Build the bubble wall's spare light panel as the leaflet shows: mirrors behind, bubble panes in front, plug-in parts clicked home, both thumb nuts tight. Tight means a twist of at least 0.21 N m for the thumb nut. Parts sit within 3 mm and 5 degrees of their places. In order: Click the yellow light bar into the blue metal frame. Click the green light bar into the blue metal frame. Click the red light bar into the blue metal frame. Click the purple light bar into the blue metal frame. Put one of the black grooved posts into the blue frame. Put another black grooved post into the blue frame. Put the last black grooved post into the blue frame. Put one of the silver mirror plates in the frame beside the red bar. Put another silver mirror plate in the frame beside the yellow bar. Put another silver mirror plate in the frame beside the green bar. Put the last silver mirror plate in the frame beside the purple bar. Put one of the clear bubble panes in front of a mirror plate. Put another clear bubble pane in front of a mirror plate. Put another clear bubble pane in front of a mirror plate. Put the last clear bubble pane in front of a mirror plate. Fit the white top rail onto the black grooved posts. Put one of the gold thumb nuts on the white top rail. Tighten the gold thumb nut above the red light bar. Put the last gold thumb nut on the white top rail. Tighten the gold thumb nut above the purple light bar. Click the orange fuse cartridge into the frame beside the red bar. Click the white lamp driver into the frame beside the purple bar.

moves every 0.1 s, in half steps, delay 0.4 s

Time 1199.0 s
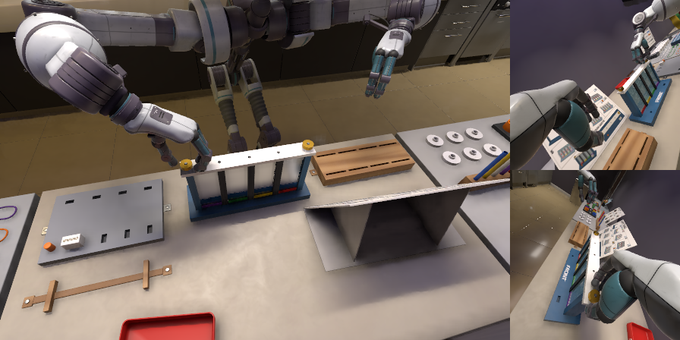C551 R460616353503600499599497515041t522527653i530589654m506588655e368575434 L587605414484589458534545583031t521468653i530417655m506416655e666592553

R504502498502422502500
R502500500502440504500
R500500500502458504500
R500498498500472502500t500504500i500497500m500496500
R500500500500484502500t500505500i500496500m500495500
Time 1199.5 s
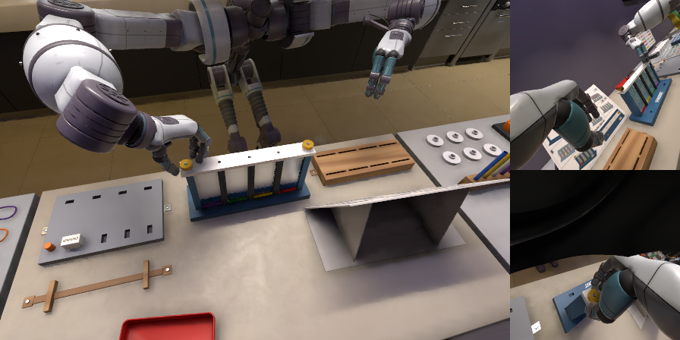C551 R460616353503600501561497579041t522527653i530589654m506588655e385570421 L587605414484589458533545583031t521468653i530417655m506416655e666592552

Rt500505500i500495500m500495500
R500500500t500504500i500495500m500495500
Rt500504500i500495500m500495500
Rt500504500i500495500m500495500
Rt500504500i500495500m500495500
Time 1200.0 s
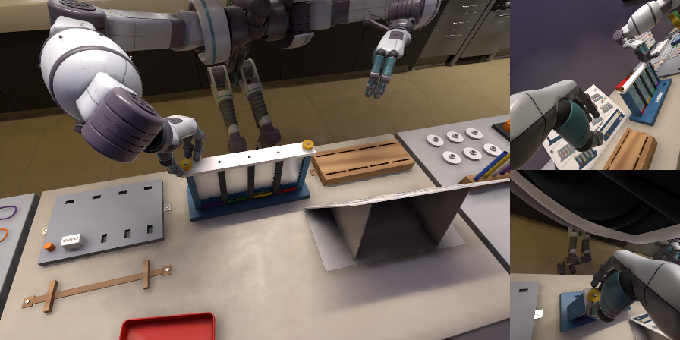C551 R460616353502600502534497594033t522531653i530585654m506584655e395569416 L587605414483589458534545583031t521468653i530417655m506416655e666592553

Rt500499500i499500500m500495500
Rt500501500i500499500m500499500
R500500500500506500500t500507498i500495499m500499499
R500502500500516500500t501512497i500492498m500498498
R500502502500532500500
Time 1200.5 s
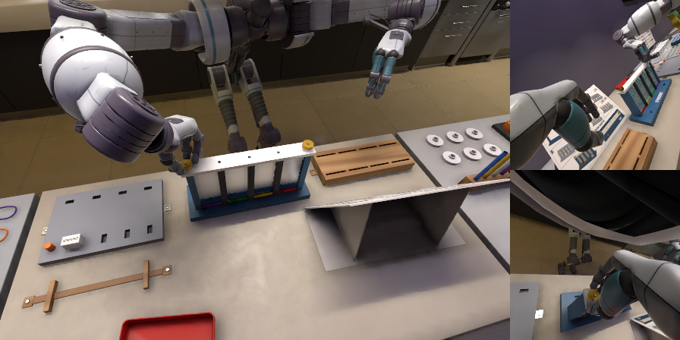C551 R460616353501600503535497594023t522535654i530579655m506577655e395569415 L587605414483589458533545583031t521468653i530417655m506416655e666592553

R500500502500548500500t501511498m500496499
R500500502500560498500
R500500502500570498500t502513497i499492498
R500500504500576498500t502515496
R500500504500578498500i500491497m501496498
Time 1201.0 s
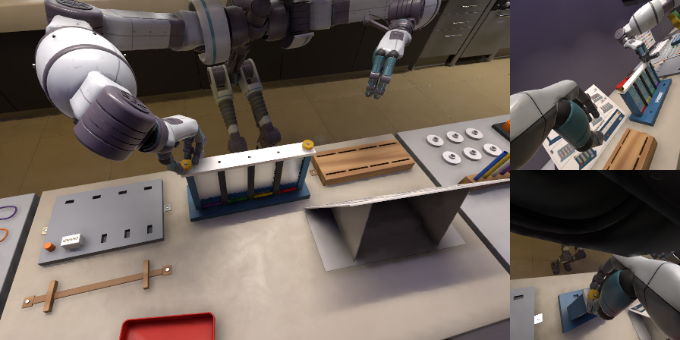C551 R460617353501600502551497586021t521536653i530578655m506577654e392569417 L587605414483589458534545583031t521468653i530417655m506416655e666592553

R500500504498578498500
R502500504498578498500
R502500504498578496500
R502500502498578496500
R502500502498578498500
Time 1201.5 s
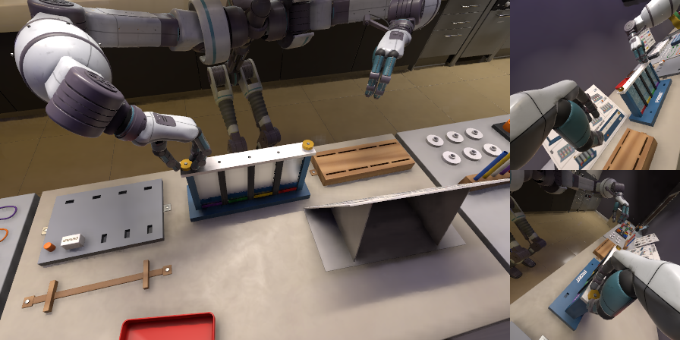C551 R460617353501600501596498528020t521536653i530578654m506576654e372573431 L587605414483589458533545583031t521468653i530417655m506416655e666592553

R502500504498578498500
R504500502498578498500
R502500502498576500500e482502526
R502500502498574500500t504515496i499492498
R504500502498574500500
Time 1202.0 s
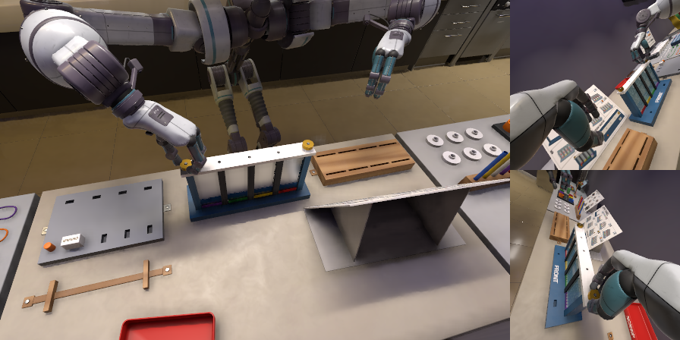C551 R460617353502600500593498463020t520536653i531578654m506577654e361577442 L587605414483589458534545583031t521468653i530417655m506416655e666592553

R504498502498572500500
R504500502498564502500
R502500500498552502500
R502500500498538502500t506514497m500493498
R500500500500526502500
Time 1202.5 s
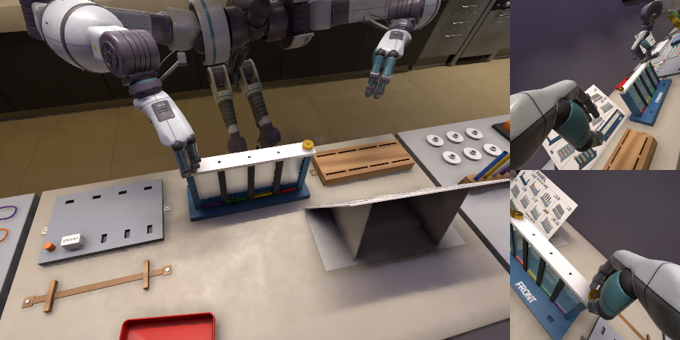C551 R461617353502600498547498412020t520537653i530578654m506578654e357574448 L587605414483589458534545583031t521468653i530417655m506416655e666592552

R500500500500514502500t508514497
R500500500500506502500
hold
R498500500500502500500
Rt502513496
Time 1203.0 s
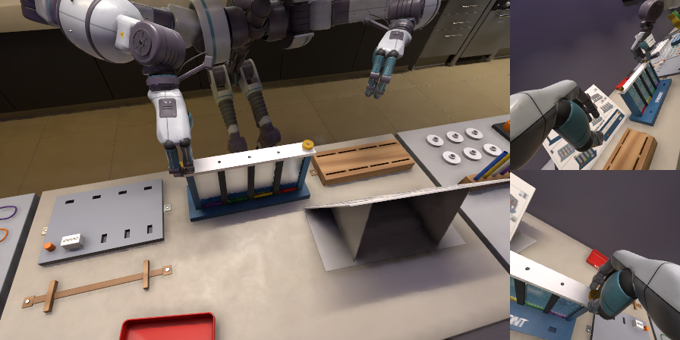C551 R461617353501600497510497401020t522537653i530577654m506578655e362563448 L587605414483589458533545583031t521468653i530417655m506416655e666592553

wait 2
R498500500500510500500
R498500500500522500500
R498500500500536502500
R498500500500548502500e540454485
R498500500500558500500e554444481
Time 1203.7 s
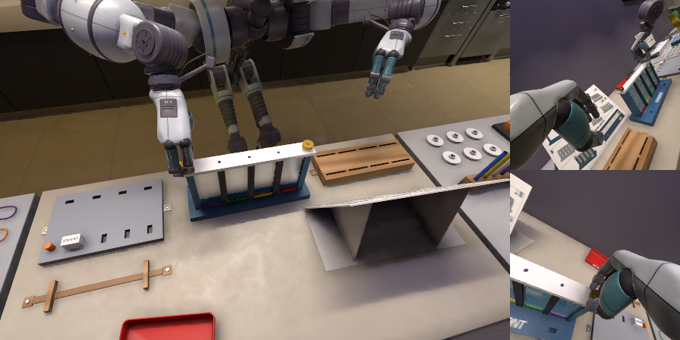C551 R461617353501600497507497400020t523538653i531577654m506578655e363562447 L587605414483589458533545583031t521468653i530417655m506416655e666592553

R496500500500564500500e568434479
R498500500500568502500e578434475
R500500500500568502500
R498500502502560502500
R496500504502550502500
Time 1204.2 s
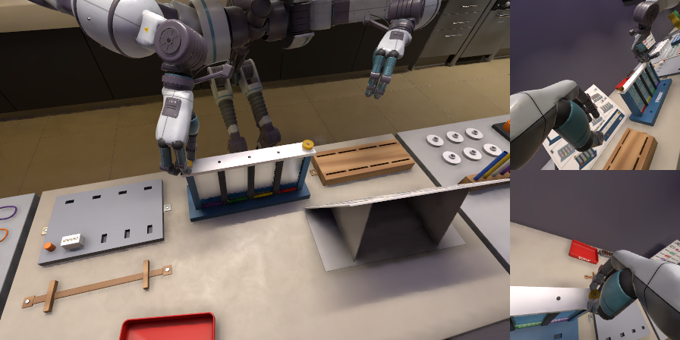C551 R461617353500600497468497405020t521537653i531577654m506578655e371552445 L587605414483589458533545583031t521468653i530417655m506416655e666592553

R496500504502538502500t503513497m501491496
R498500502502526502500
R498500502502514502500
R498498504500506502500
R498498504
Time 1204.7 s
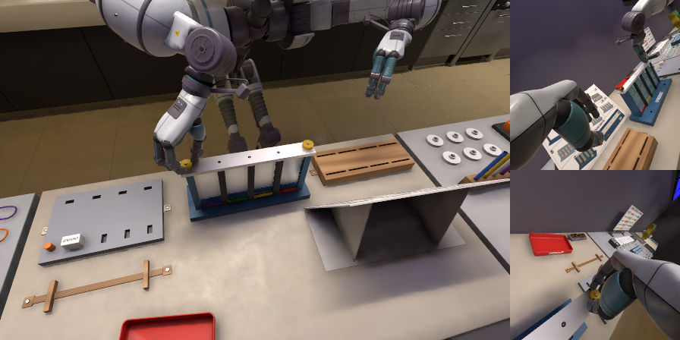C551 R461617352499600498424497435020t522537653i531577655m506578655e390539439 L587605414483589458533545583031t521468653i530417655m506416655e666592552

hold
hold
R498500502502510500500
R498500502500522500500
R500500502500534500500
R500500502502544500500
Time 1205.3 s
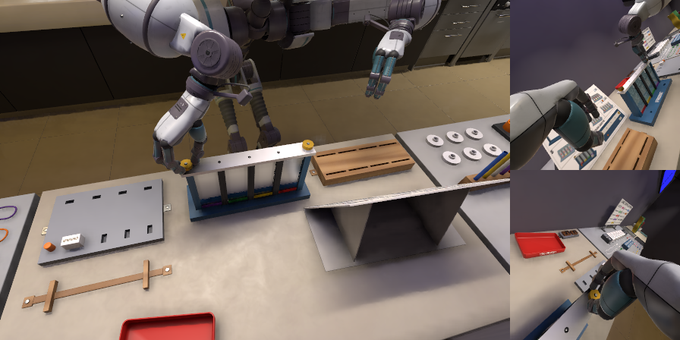C551 R461617352498600498418497442021t521537653i531577654m506578655e395537437 L587605414483589458533545583031t521468653i530417655m506416655e666592553

R498500502502554500500
R498498504502562502500
R500498502502564502500t505514497
R500500500500562500500
R500500500500556500500t507515496m500494498
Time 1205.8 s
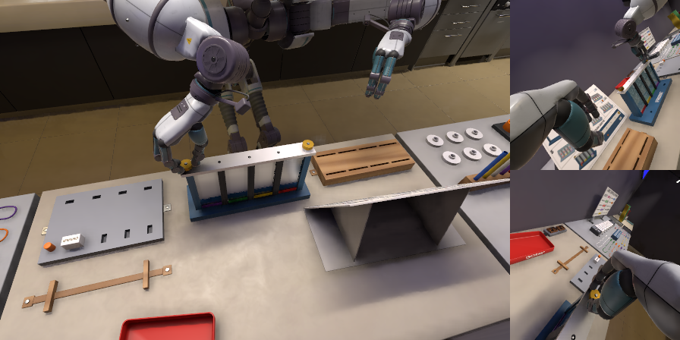C551 R461617352498600499405498468020t521537653i531577654m506578654e405534433 L587605414483589458533545583031t521468653i530417655m506416655e666592552

R500500502502548500500
R502500502502534500500
R502500502502522500500
R500500502502514500500
hold
